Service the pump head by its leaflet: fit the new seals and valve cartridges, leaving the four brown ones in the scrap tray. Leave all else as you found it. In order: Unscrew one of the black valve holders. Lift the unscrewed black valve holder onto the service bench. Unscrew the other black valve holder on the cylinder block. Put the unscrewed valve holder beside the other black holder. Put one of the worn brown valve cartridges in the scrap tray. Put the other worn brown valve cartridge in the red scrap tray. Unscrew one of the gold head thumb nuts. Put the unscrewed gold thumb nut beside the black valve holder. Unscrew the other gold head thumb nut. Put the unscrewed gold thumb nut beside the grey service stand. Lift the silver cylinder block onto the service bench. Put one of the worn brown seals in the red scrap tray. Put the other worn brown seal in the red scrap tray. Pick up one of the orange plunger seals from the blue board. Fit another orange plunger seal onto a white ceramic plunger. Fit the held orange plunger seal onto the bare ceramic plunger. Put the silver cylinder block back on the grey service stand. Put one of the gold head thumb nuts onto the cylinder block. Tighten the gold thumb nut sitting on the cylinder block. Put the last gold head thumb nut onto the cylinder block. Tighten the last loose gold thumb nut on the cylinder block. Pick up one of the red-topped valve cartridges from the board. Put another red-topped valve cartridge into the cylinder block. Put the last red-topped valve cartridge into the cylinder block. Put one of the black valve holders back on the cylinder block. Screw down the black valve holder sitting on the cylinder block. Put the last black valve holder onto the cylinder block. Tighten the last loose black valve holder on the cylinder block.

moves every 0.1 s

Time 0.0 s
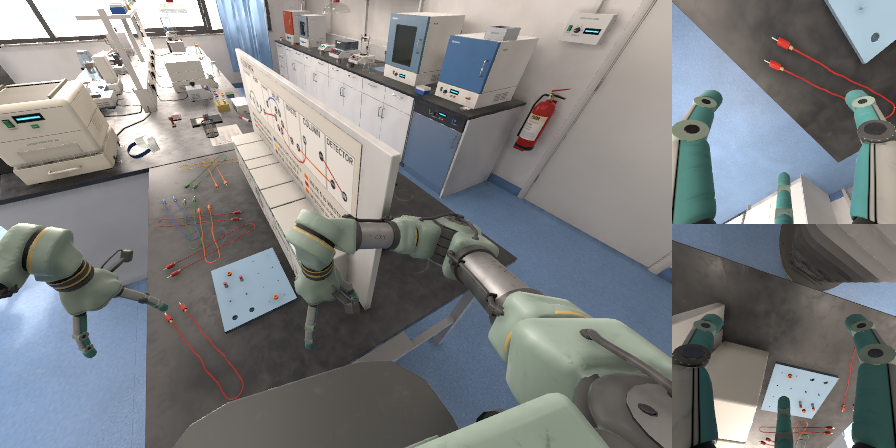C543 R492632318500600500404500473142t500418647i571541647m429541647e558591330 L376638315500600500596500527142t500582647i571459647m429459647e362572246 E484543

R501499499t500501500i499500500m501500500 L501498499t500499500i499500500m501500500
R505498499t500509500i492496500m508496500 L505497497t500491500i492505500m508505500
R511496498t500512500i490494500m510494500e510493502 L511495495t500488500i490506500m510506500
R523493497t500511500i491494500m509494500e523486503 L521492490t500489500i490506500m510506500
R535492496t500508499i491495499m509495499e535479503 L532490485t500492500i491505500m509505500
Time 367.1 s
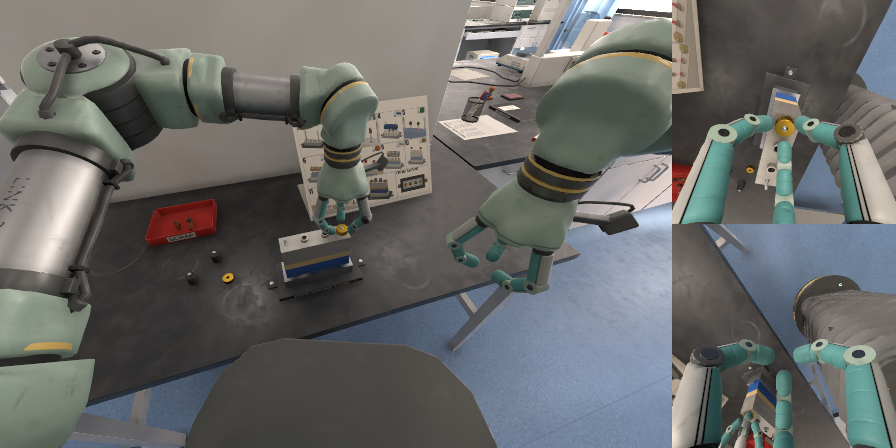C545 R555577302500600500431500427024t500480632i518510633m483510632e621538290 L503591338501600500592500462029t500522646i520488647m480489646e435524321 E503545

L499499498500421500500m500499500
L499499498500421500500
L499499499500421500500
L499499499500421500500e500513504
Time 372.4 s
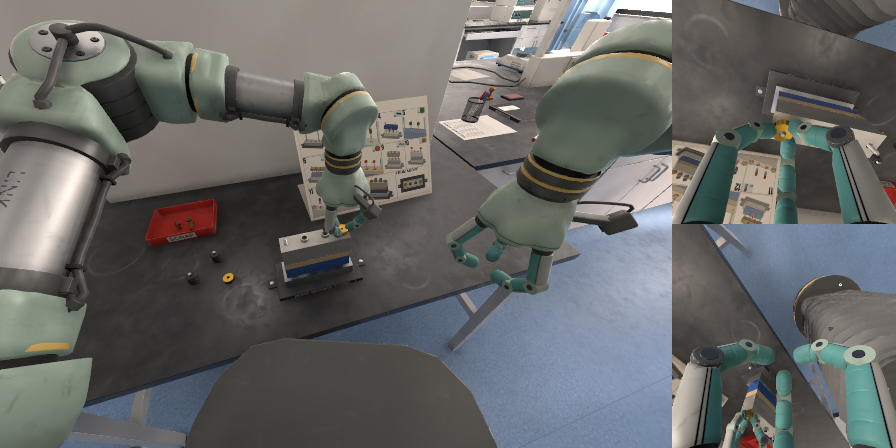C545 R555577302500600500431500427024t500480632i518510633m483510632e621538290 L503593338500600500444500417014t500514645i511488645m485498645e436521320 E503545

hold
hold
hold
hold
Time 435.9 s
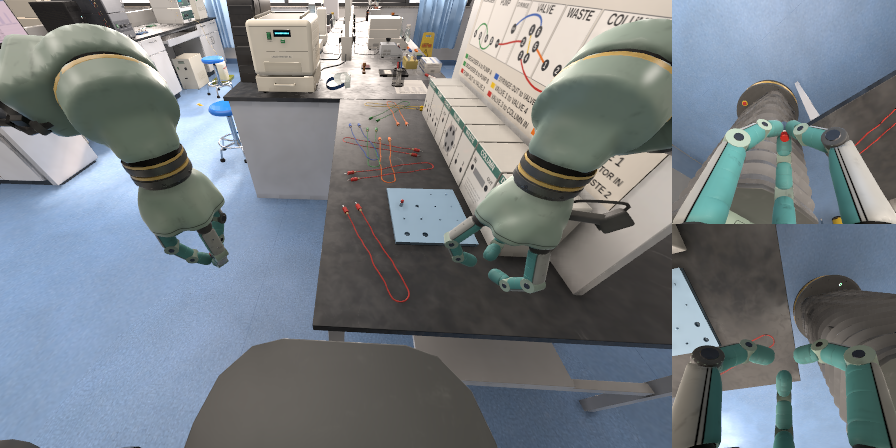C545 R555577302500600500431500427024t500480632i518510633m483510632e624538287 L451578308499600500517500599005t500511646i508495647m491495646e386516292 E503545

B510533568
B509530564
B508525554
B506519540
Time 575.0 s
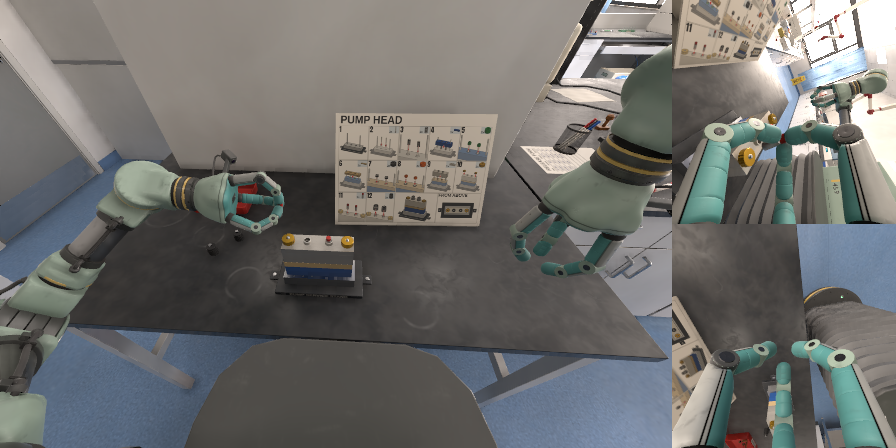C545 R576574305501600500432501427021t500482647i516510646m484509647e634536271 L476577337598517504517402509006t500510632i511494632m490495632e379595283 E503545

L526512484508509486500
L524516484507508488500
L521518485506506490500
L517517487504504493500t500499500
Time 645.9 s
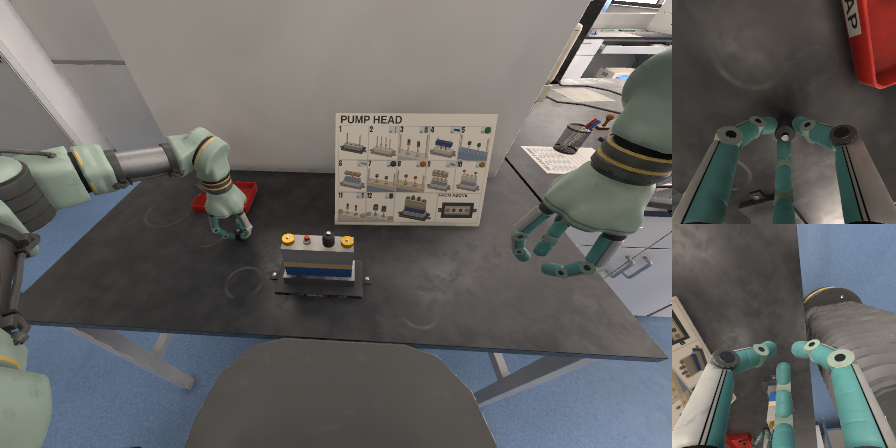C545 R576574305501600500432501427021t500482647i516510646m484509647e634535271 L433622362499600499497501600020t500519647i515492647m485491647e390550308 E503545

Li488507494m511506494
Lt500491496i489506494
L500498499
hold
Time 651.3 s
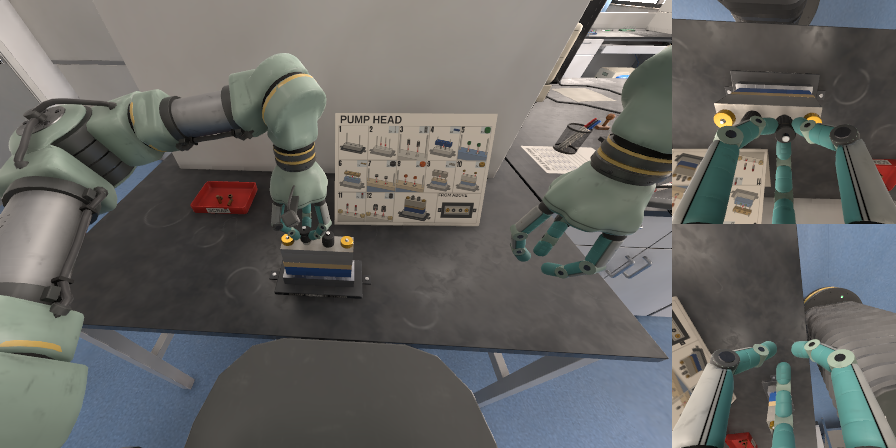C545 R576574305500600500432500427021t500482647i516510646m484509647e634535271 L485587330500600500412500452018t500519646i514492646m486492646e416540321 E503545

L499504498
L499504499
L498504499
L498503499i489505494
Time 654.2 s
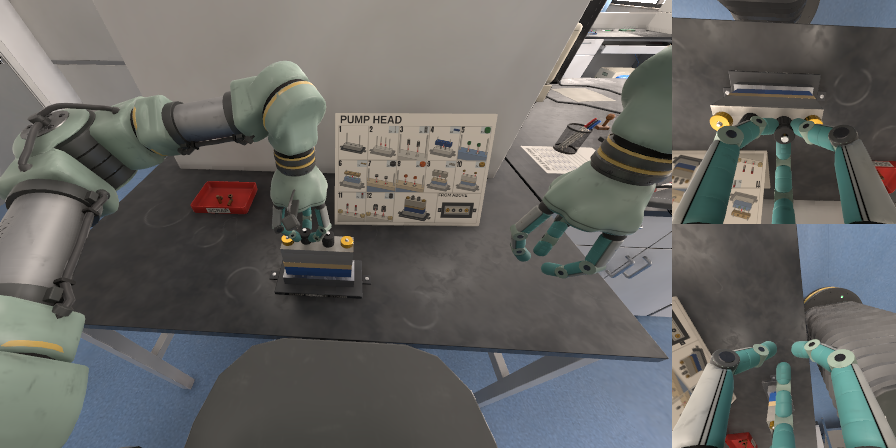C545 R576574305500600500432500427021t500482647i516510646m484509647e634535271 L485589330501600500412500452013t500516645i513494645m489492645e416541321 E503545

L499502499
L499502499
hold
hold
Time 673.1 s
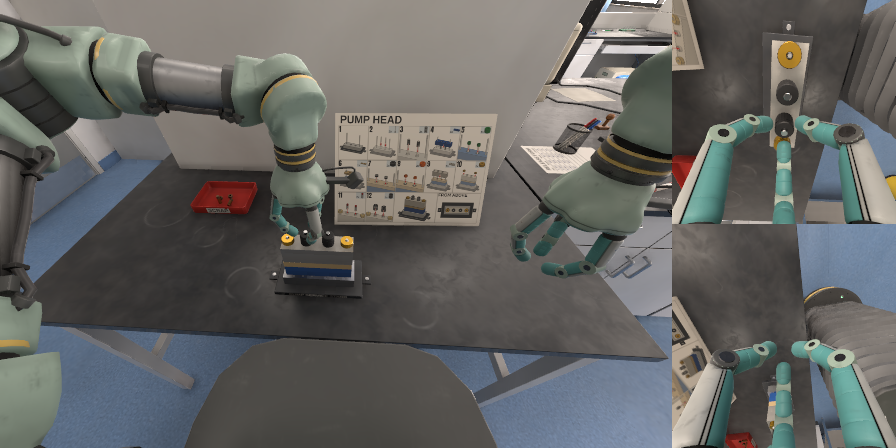C545 R576574305500600500432500427021t500482647i516510646m484509647e634535271 L485587330500600500560500420029t500523647i519488646m481489646e417518314 E503545

L498499499500423500500
L499499499500423500500
L499499499500423500500
L499499499500423500500
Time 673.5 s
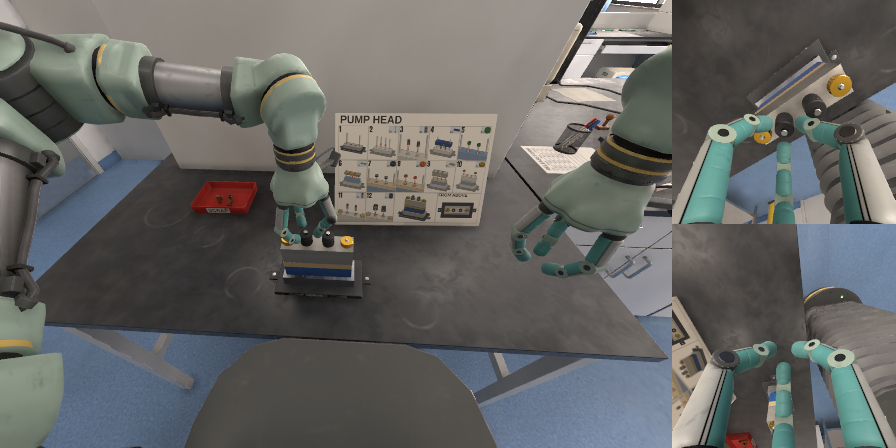C545 R576574305500600500432500427021t500482647i516510646m484509647e634535271 L485587330500600500600500493030t500523647i520488647m480488646e417520315 E503545

L499499499500423500500
L499499498500423500500
L499499498500423500500e500505502
L499499498500423500500
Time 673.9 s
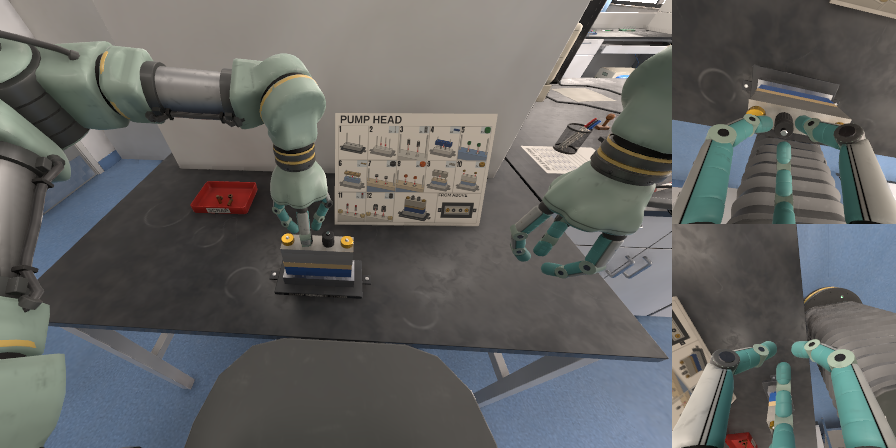C545 R576574305500600500432500427021t500482647i516510646m484509647e634535271 L485587330500600500571500571030t500523647i520488647m480488646e416522316 E503545

L499498499500423500500
L499499499500423500500
L499499499500423500500
L499499499500423500500
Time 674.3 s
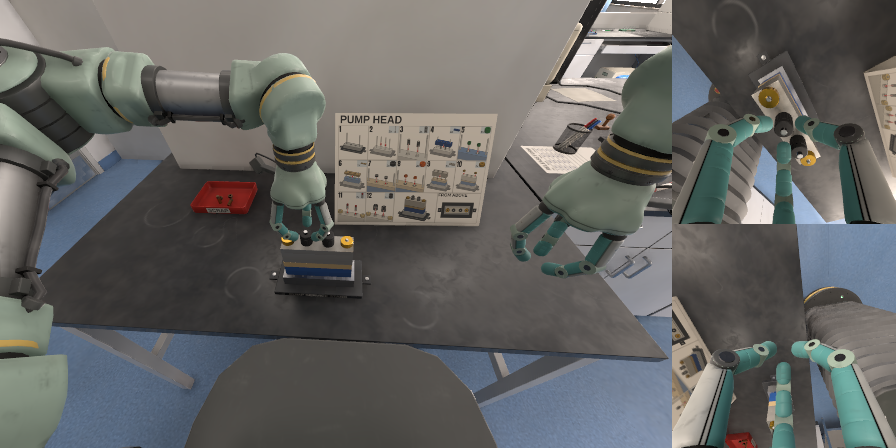C545 R576574305500600500432500427021t500482647i516510646m484509647e634535271 L485587330500600500493500600030t500523647i520488647m480488646e416524317 E503545

L499499499500423500500
L500499499500423500500
L500500499500423500500
L499502499500423500500
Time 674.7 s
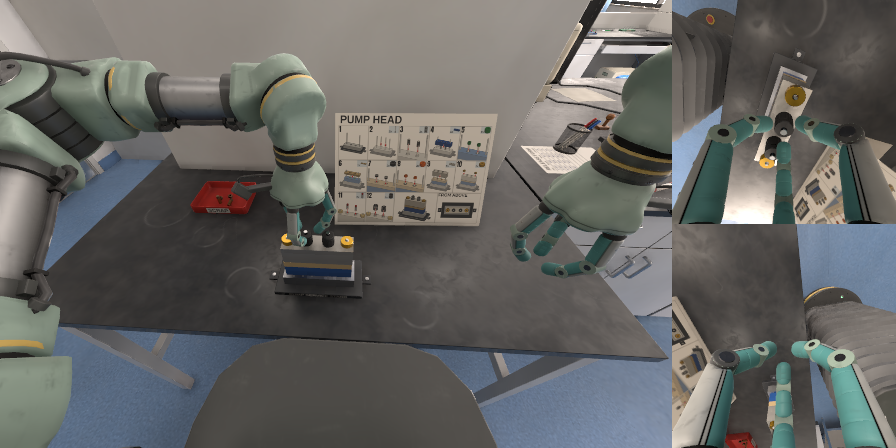C545 R576574305500600500432500427021t500482647i516510646m484509647e634535271 L485587330500600500427500568030t500523647i520488647m480488646e416527318 E503545

L499505499500423500500
L498508499500423500500
L499509499500427500500
L499507499500447500500
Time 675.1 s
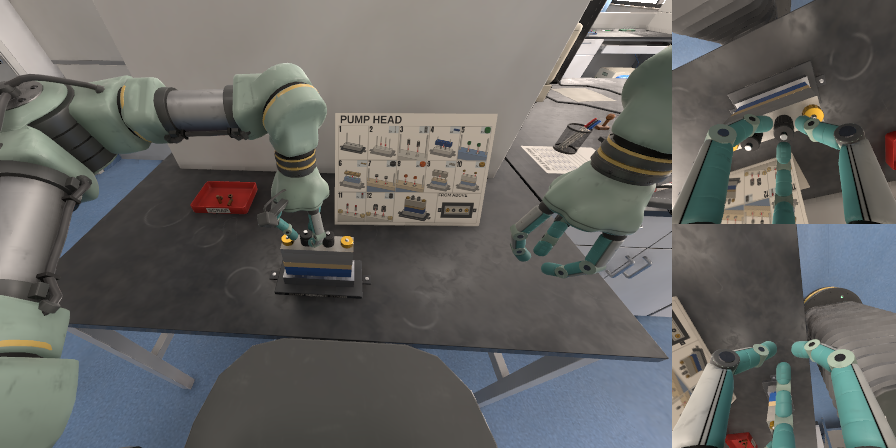C545 R576574305500600500432500427021t500482647i516510646m484509647e634535271 L485589330500600500402500481030t500523647i520488647m480488646e416533319 E503545

hold
hold
hold
hold
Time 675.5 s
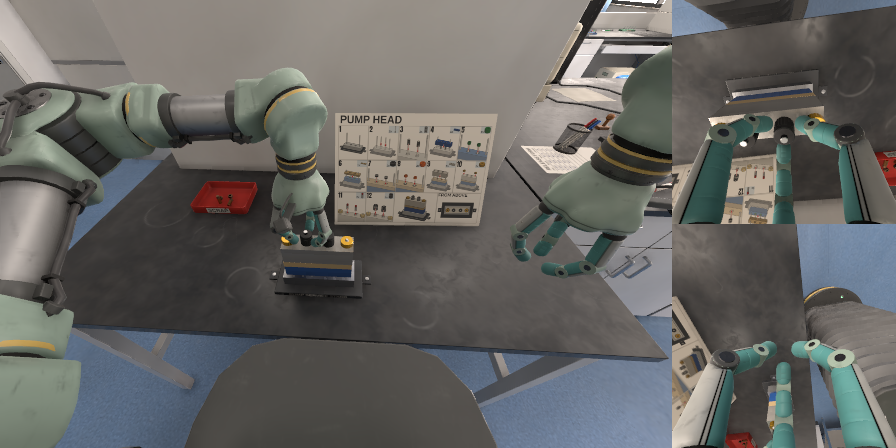C545 R576574305500600500432500427021t500482647i516510646m484509647e634535271 L485590330500600500406500465030t500523647i520488647m480488646e416535320 E503545

hold
L499499499500502500500t500495500i496503500m504502500
L498499499500503500500
L499499499500505500500t500495500i496503500
L499499499500508499500t500495500i496503500m504503500
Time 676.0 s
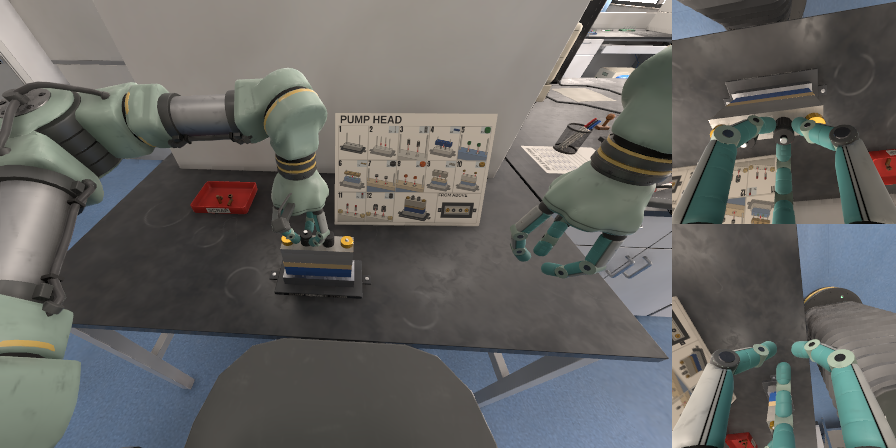C545 R576574305500600500432500427021t500482647i516510646m484509647e634535271 L485590330500600499405500469022t500519647i516490647m484490646e416535320 E503545

L499499499500519499500t500500499i495503500
L499499499500533500500t500500499i500500499m504502500
L499499498500551500500t500495498i496503497m503501498
L499500498500565500500t500490497i490506494m509504495
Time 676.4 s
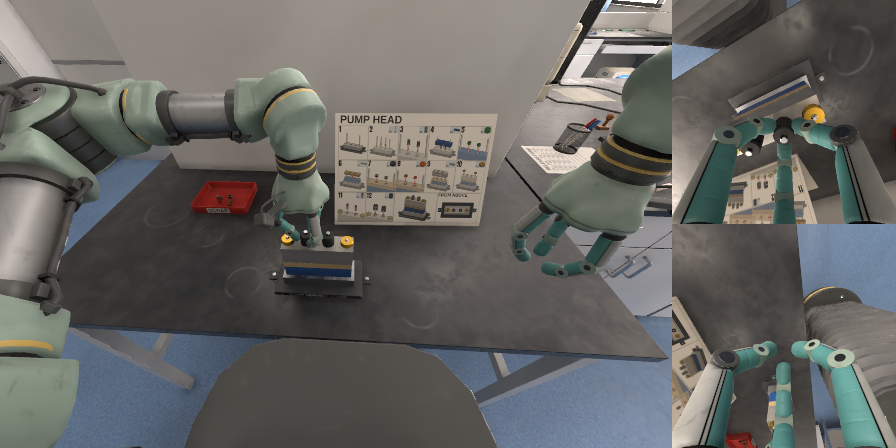C545 R576574305500600500432500427021t500482647i516510646m484509647e634535271 L485590330500600499400500507020t500518646i515490646m484492647e416533319 E503545

L499500498500574500500t500488496i486509493m513507493
L499499498500578500500t500488495i485510492m514507492
L499499498500579500500m515507492
L499499499500579500500t500488494
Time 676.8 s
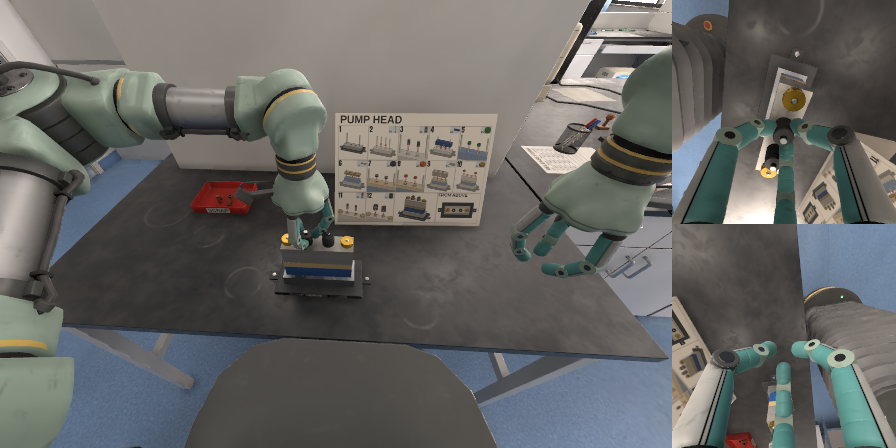C545 R576574305500600500432500427021t500482647i516510646m484509647e634535271 L485590330499600500440500580017t500516646i513489646m484497645e416529318 E503545

L499499498500579500500i486511492m516503493
L500499498500580500500i487513492m518495494
L500500497500581500500i489517491m518488495
L500500497500581501500i490519491m517486496
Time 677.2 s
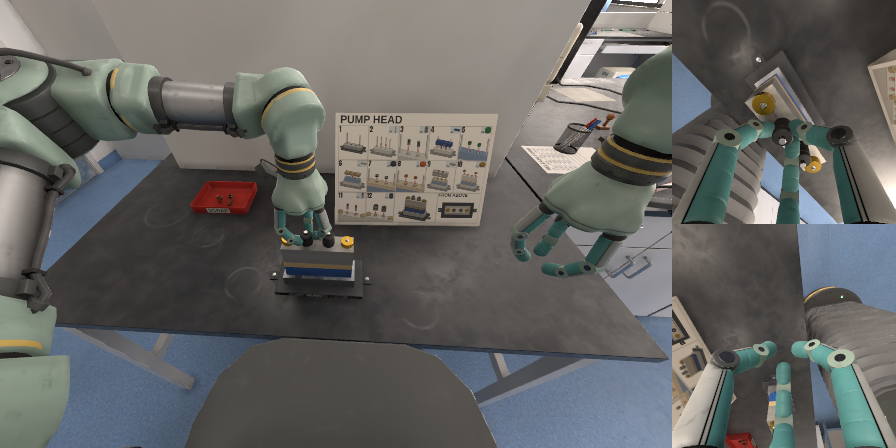C545 R576574305500600500432500427021t500482647i516510646m484509647e634535271 L485590330500600500523500597016t500515646i513488647m484500644e416526317 E503545

L499500497501581501500
L498499498500580501500
L496499499500580500500t500490495i484513490m516494494
L496499500500579500500
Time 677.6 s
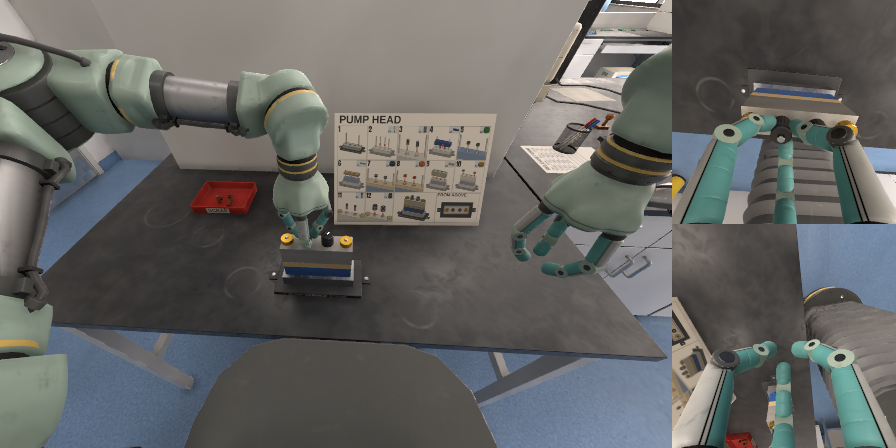C545 R576574305500600500432501427021t500482647i516510646m484509647e633535271 L485590330499600500585501553016t500515646i518492647m487495645e417523317 E503545

L496499501500579499500i482511490
L497499501500579499500
L497499502500580499500
L498499502500580500500
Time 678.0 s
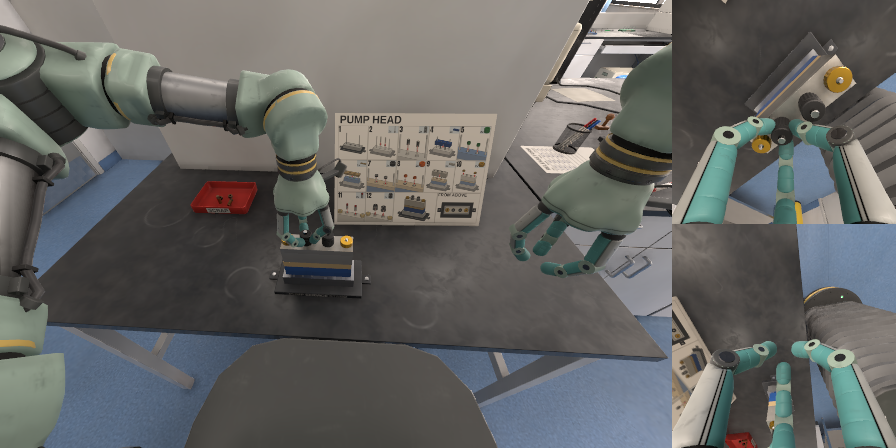C545 R576574305500600500432500427021t500482647i516510646m484509647e633535271 L485591330500600500591500458016t500515646i515488647m485495645e417521316 E503545

L498499502501580500500
L498499501501580500500i487516491
L498499501500580499500i488518491m518494494
L498499501500576500500i491522491
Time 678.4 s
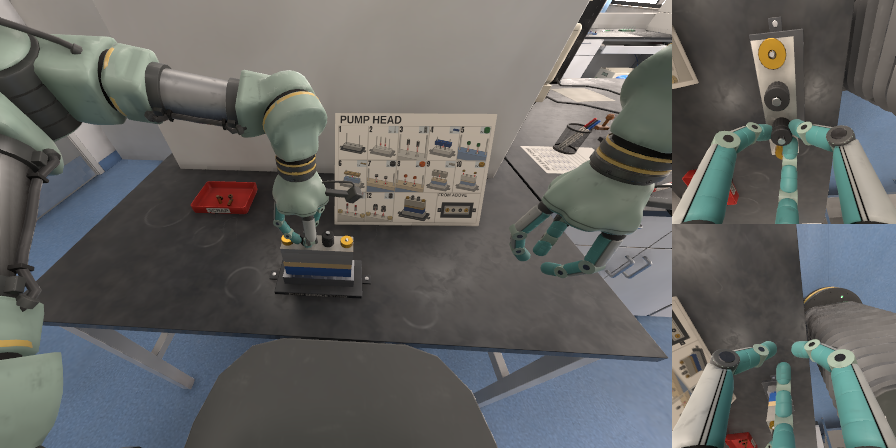C545 R576574305500600500432500427021t500482647i516510646m484509647e633535271 L485591330500600500536500407017t500515646i510483646m484500644e417519315 E503545

L499499502500556499500i493525491m517490495
hold
L500498500501514500500
hold
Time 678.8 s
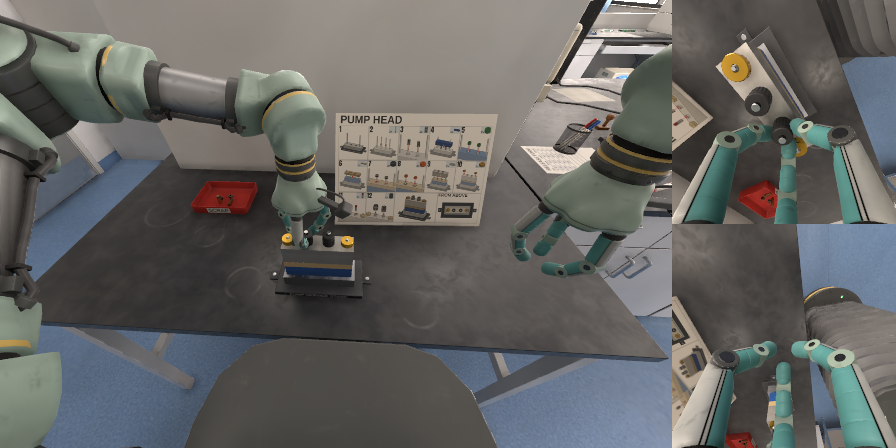C545 R576574305500600500432500427021t500482647i516510646m484509647e634535271 L485591330500600500489500401016t500516646i508484645m485499644e418518315 E503545

Lt499487494
L501498500
L501498500500500500500t500493497i497512496m507498498
L502498500500498500500t500500499i499500500m499500500
L502497500500490500500t500502500i501499500m499499500
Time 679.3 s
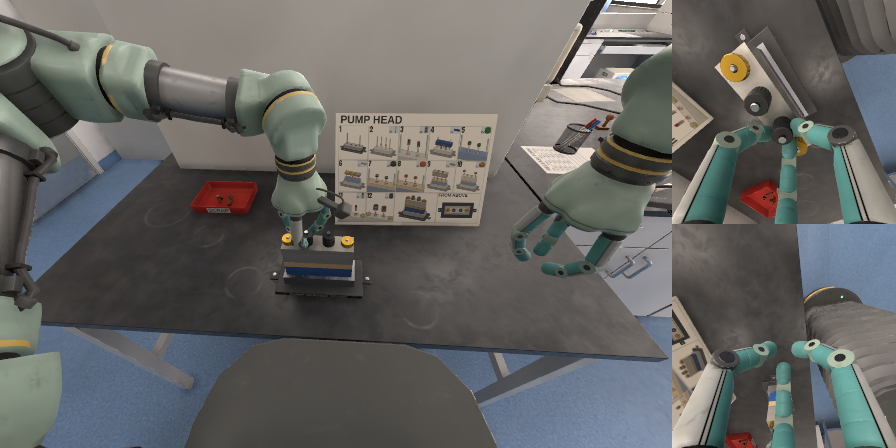C545 R576574305500600500432501427021t500482647i516510646m484509647e634535271 L485591330500600500489500401018t500517646i508483645m485500644e418518315 E503545

L501493500501479500500t500502500i503499500m498497500
L500491500501462499500t500503500i505499500m498496500
L500490500501444499500t500505500i507500500m497494500
L499493499500431500500t500505500i508503501m497493501
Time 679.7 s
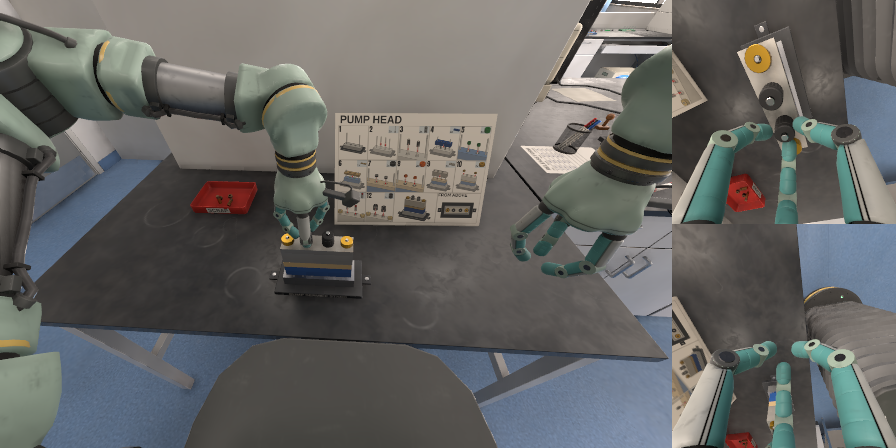C545 R576574305500600500432500427021t500482647i516510646m484509647e634535271 L485589330500600500523500403025t500521647i512482645m481496645e418517314 E503545

L499496498500424500500t500503500i507504501m498492501e501501501
L499498498500421500500i505504501m499495501
L500498499500420500500t500499500m500497501
L499499499500420500500i502502500
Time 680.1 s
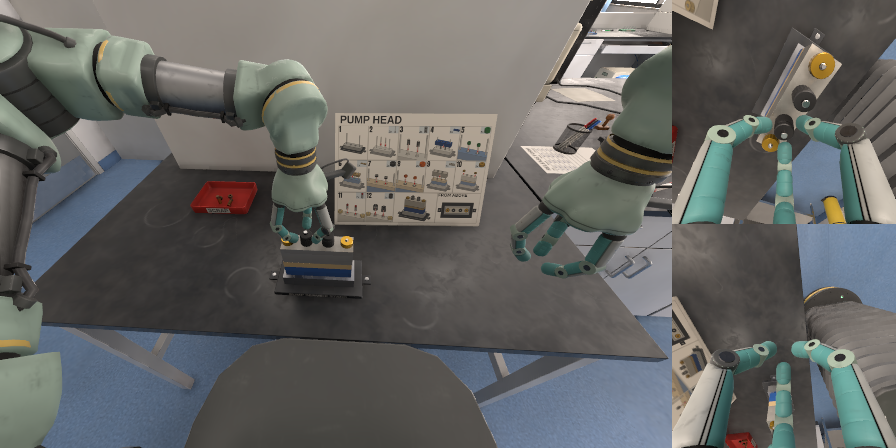C545 R576574305500600500432500427021t500482647i516510646m484509647e634535271 L485588330500600500589500454031t500524647i519487646m479489646e417518315 E503545

L499499499500420500500
L499500499500420500500
L500499499500420500500
L500499499500420500500
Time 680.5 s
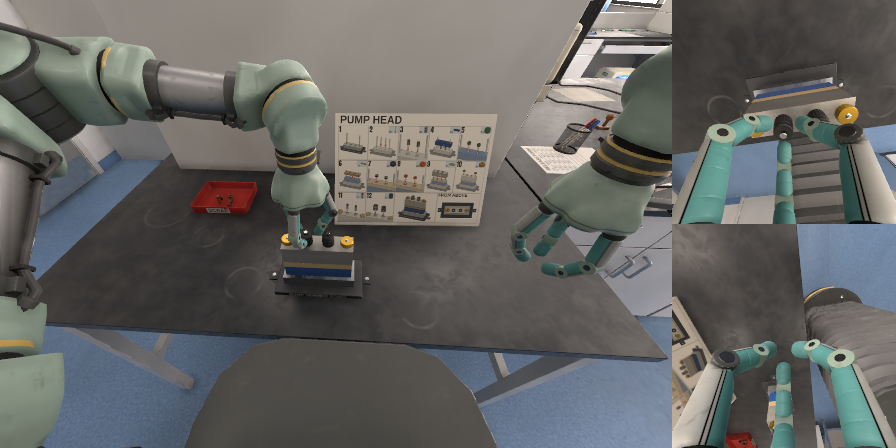C545 R576574305500600500432500427021t500482647i516510646m484509647e634536271 L485588330500600500596500529031t500523647i520488646m479488647e417520316 E503545

L499499499500420500500
L499499499501420500500
L499499499500420500500
L499500499500420500500
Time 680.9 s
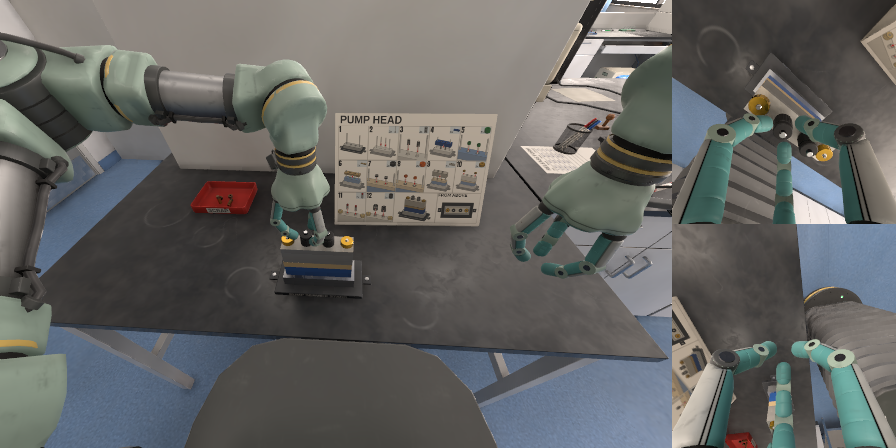C545 R576574305500600500432500427021t500482647i516510646m484509647e634536271 L485588330500600500527500596031t500523647i520488646m479488647e416523316 E503545

L499502499500420500500
L499504499500420500500
L499505500500420500500
L500506500500433500500
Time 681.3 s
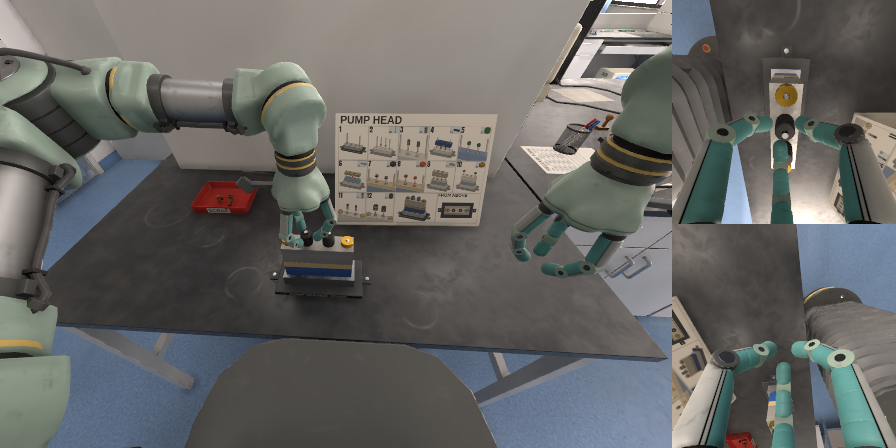C545 R576574305500600500432501427021t500482647i516510646m484509647e634536271 L485589330500600500443501582028t500523647i520488646m486485645e416527318 E503545

L500506502500456501500m493501502
Lm494500502
Lm498500500
Lm500501500
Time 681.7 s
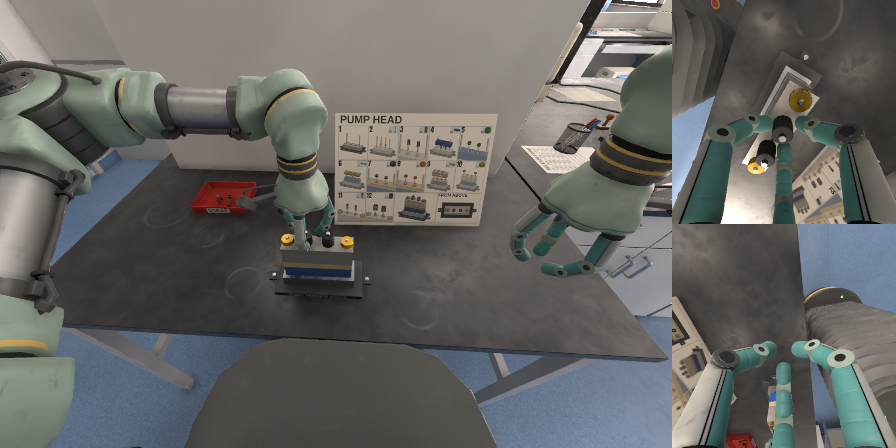C545 R576574305500600500432500427021t500482647i516510646m484509647e634535271 L485591330500600499416500555031t500523647i520488646m479488647e416529318 E503545

hold
Lt500496500i497502500m504502500
L499499499500502500500t500495500i496502500m505502500
L499499499500504500500t500495500m505502500
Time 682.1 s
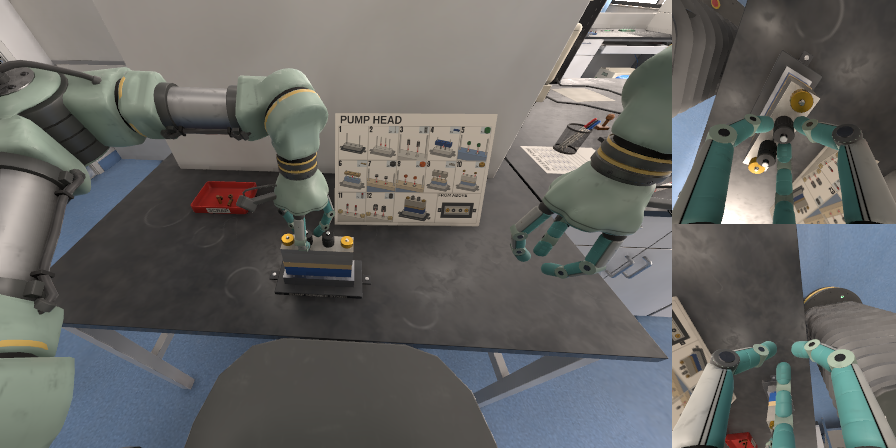C545 R576574305500600500432501427021t500482647i516510646m484509647e634536271 L485590331500600499416500555026t500520647i518489646m481490647e416529318 E503545

L499499499500505499500t500495500i496502500m505503500
L499498498500508499500t500499500i496502500m505503500
L499499498500518500500i501500500m505503500
L499499498500531500500t500497499i498502499m503502499
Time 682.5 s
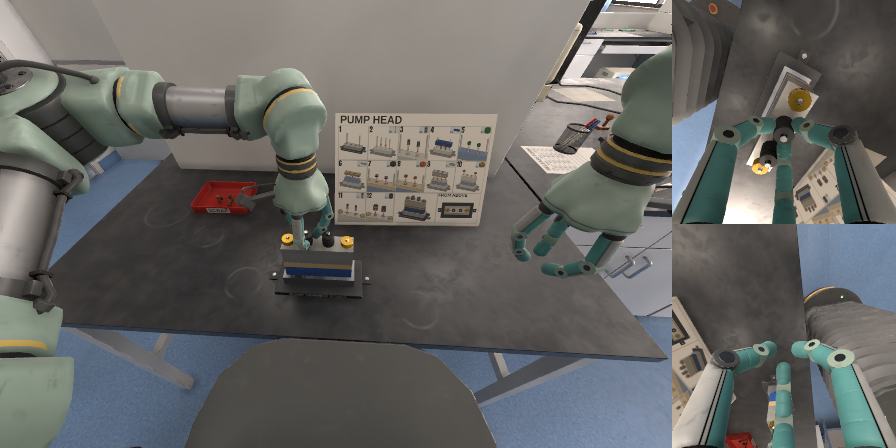C545 R576574305500600500432500427021t500482647i516510646m484509647e634536271 L486590330500600499422500563020t500519647i516490647m485492648e416529318 E503545

L499499499500548500500t500491496i493505496m508504495
L498499499500561500500t500489495i489508494m512504493
L498500498500569500500t500489495i488511493m515501493
L498500497500573500500t500490495i487515491m516496494
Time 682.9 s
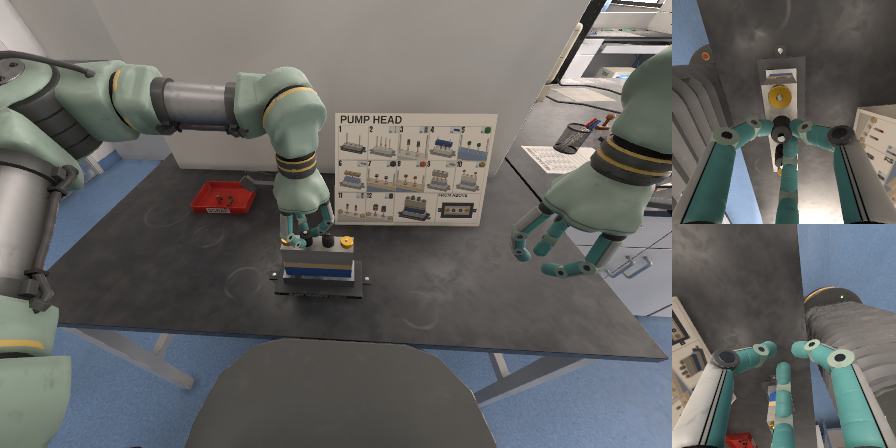C545 R576574305500600500432500427021t500482647i516510646m484509647e634535271 L485590331500600500470500595017t500515646i514486647m485502645e416526317 E503545

L499501497500575500500t500489495i487518490m518492494
L498501497500576501500i491521491m517489495
L498500498500576501500i493524491
L497498498501575501500m514486497
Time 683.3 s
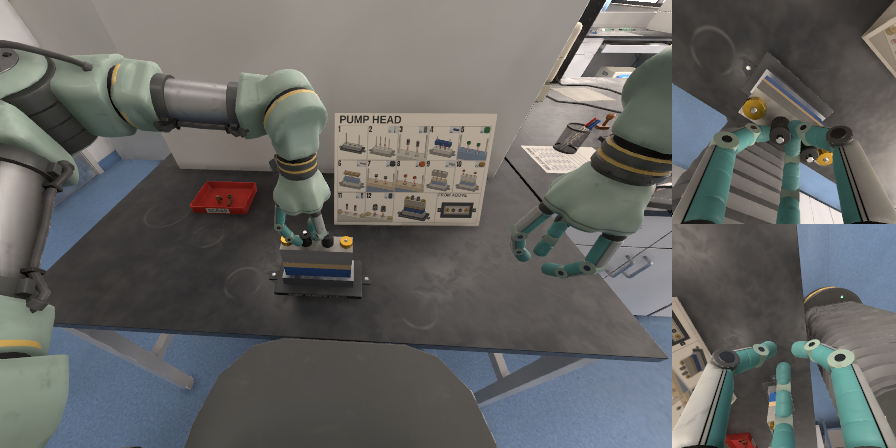C545 R576574305500600500432500427021t500482647i516510646m484509647e633535271 L486591330500600499549501587015t500514645i509482645m489505642e416524317 E503545

L496498499501575500500
L496498500500575500500
L496498503501576500500t500490495i496518494m511496496
L496497505501576499500
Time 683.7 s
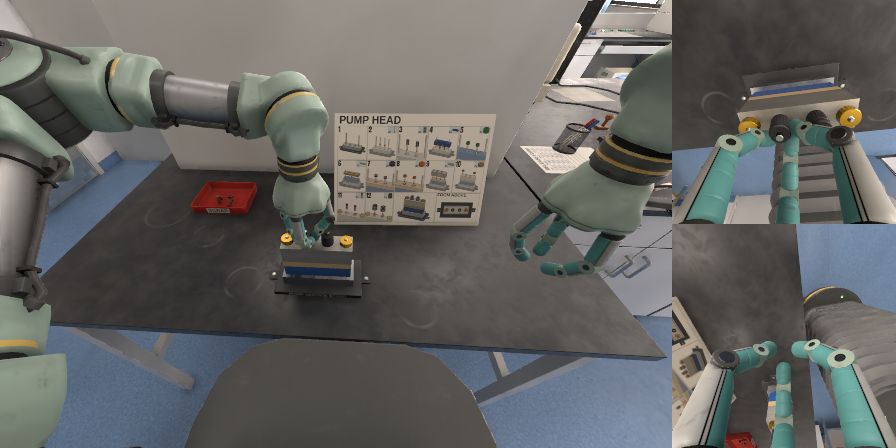C545 R576574305500600500432501427021t500482647i516510646m484509647e633535272 L485591330499600500597501523012t500514646i501483642m491505642e417522317 E503545

L497497505501576499500t500489495i501517497m511496497
L497497504500575500500
L498497505501575500500i504517499
L500497505501571500500t500488495m510492498
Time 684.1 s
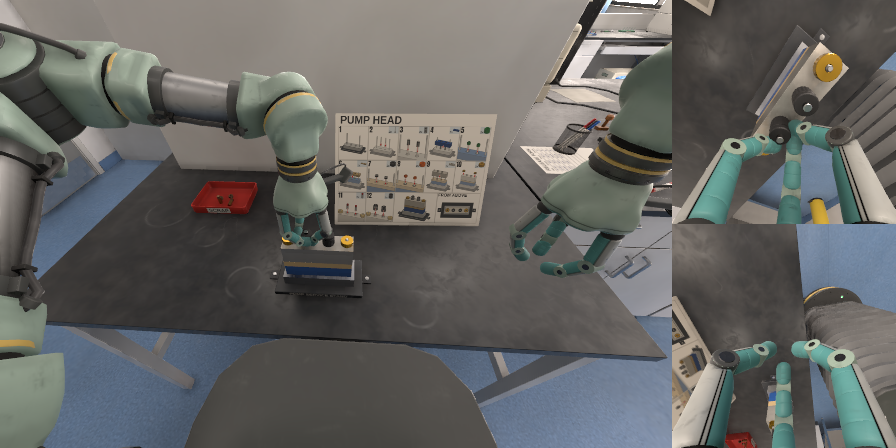C545 R576574306500600500432501427021t500482647i516510646m484509647e634536272 L485591330500600499583500444013t500514646i493485638m493510640e418520316 E503545

L500497504501552500500
L499498504501530500500
L499498504501513499500t500487494m511492498
Li511512504
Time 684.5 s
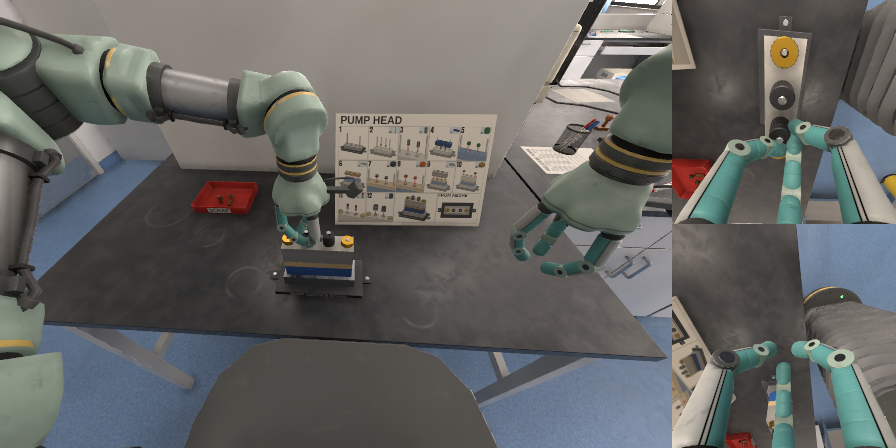C545 R576574306501600500432501427021t500482647i516510646m484509647e634536272 L485591330500600500550500413012t500514646i489489635m492510641e418519316 E503545

hold
Lt500486494i510511504m512493497
L501498504501499500500t500488494i509506504m508496497
L502499504501497500500t500497497i516502507m500492501
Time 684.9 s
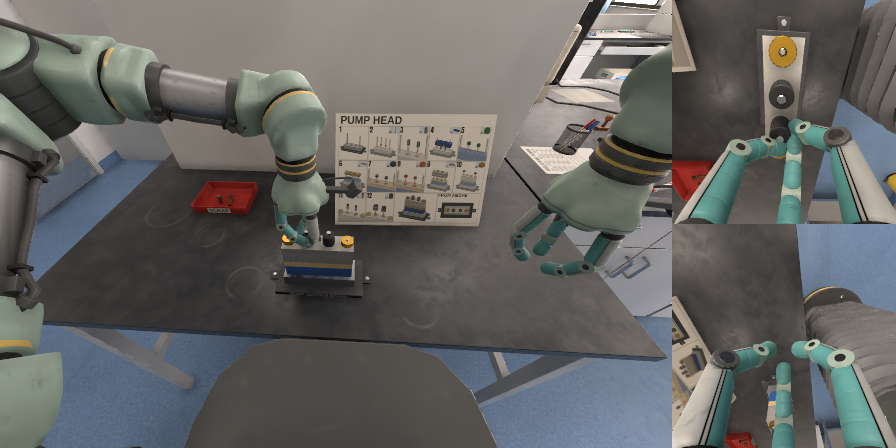C545 R576574306500600500432501427021t500482647i516510646m484509647e634536272 L485590330500600499549500413012t500514647i489490636m491510641e418519316 E503545

L502498504501491500500t500506499i525497510m490486504
L502495504501481500500t500509500i529494511m486484506
L503492504501467500500t500509500i534492512m486482505
L503493502501451500500t500507500i536493512m493484503
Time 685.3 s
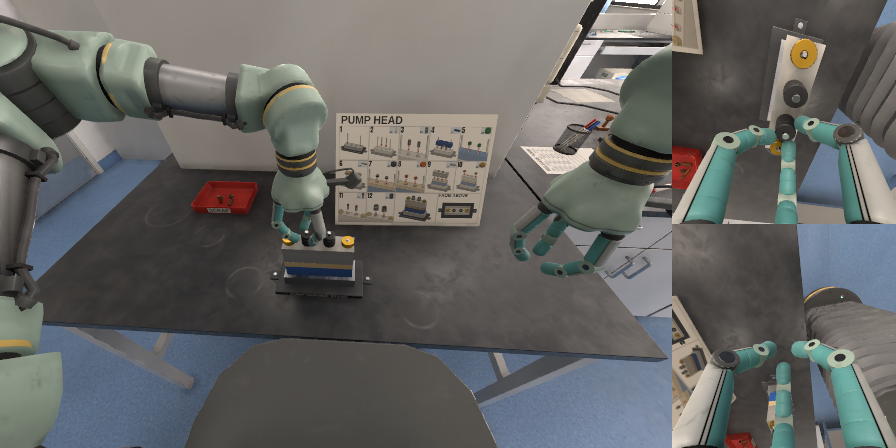C545 R576574305501600500432501427021t500482647i516510646m484509647e634536271 L485589331500600500568500427028t500523647i513484645m478493646e418518315 E503545

L502495499500439500500t500503500i528497507m499492501e501500500
L500495498500433500500t500499500i507504501m502497500
L499496498500431500500t500498500i496506499m502501500
L499498500501430500500
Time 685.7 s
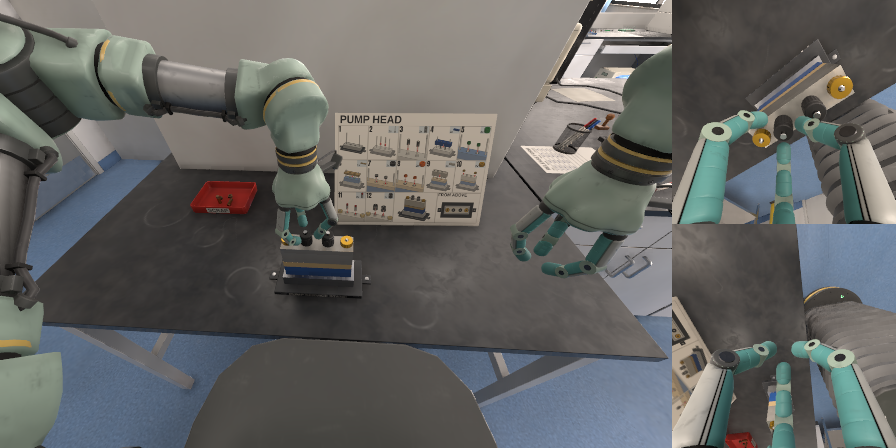C545 R576574305500600500432501427021t500482647i516510646m484509647e634535271 L485588331500600500600500491034t500523646i525487647m479488647e418518315 E503545

L500499500500429500500i494503499
L499500500500429500500
L499500500500429500500
L499501499501429500500
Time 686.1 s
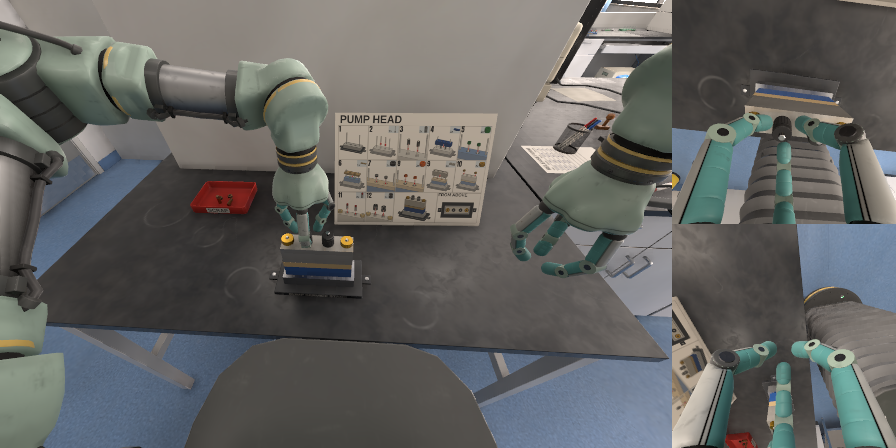C545 R576574305500600500432500427021t500482647i516510646m484509647e634535271 L485588331500600500577501564031t500523646i521489647m479488647e417520315 E503545

L499503499501429500500
L499505499500430500500
L499505499500441500500
L499503500500462500500
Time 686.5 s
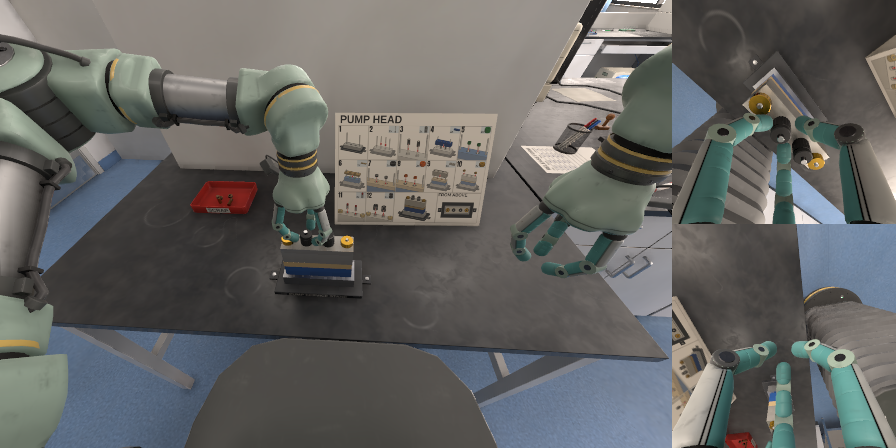C545 R576574305500600500432500427021t500482647i516510646m484509647e634535271 L486590331500600500515500599031t500523646i521489647m479488647e417523317 E503545

L499501499
hold
hold
hold
L499499499500502500500t500496500i496502500m504503500
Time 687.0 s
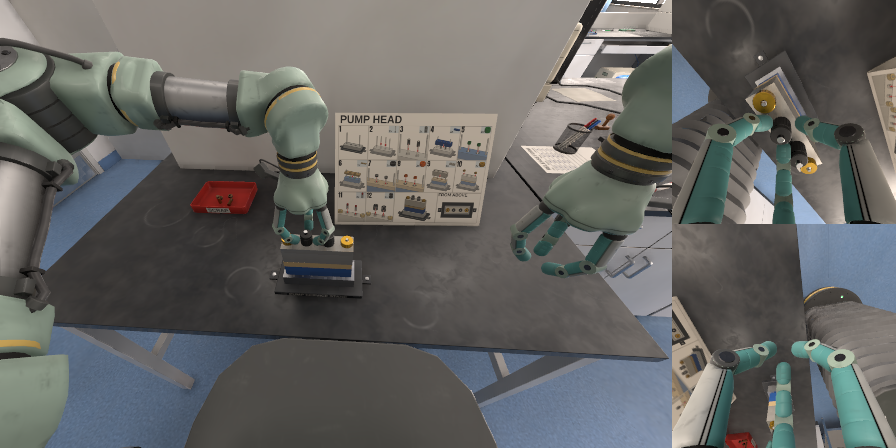C545 R576574305500600500432500427021t500482647i516510646m484509647e634535271 L486590331499600500505500600031t500523646i521489647m480488647e417524317 E503545

L499499499500504500500i495502500
L499500498500505500500t500496500i495502500m505503500
L499500498500508500500t500496501i499500500m505503500
L499500498500518500500t500496500m505503499
